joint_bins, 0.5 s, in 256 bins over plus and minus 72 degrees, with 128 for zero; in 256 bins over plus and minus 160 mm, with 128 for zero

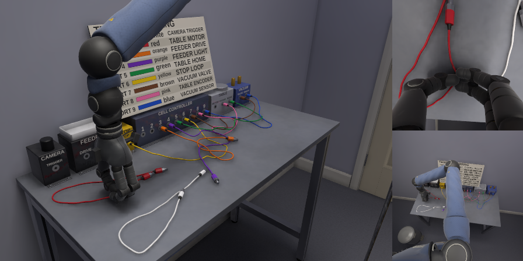R joints 91 14 -121 90 -59 0 7, 761 2 15, 1 -1 -100, -93 36 -1, 0, tips 0 -8 160, 15 5 161, -15 5 161. Torso joints 801. Camera 329 552 505, 33 -85 -41, -93 -36 0

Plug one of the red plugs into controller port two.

127 126 127 129 129 127 123 0 128 128 128 128 128 128 128 128 128 128
